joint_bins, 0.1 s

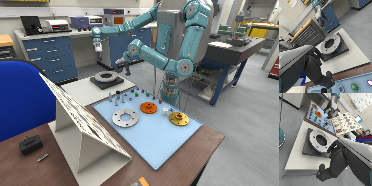R joints 62 20 -42 48 79 -79 -74, 578 -171 121, -1 -1 -100, 9 100 -1, 30, tips 16 16 107, 16 78 107, 6 44 74. L joints 24 24 -21 110 42 -79 -16, 465 151 126, 0 -1 -100, -69 73 0, 30, tips 16 -16 107, 16 -78 108, 6 -43 74. Torso joints 325. Base. Camera 610 975 514, -26 -80 -53, -96 29 3

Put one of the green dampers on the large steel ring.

128 128 129 125 128 128 125 79 128 128 128 128 128 128 128 128 128 121 129 130 135 120 129 137 79 128 128 128 128 128 128 128 128 128 128 128 128 128
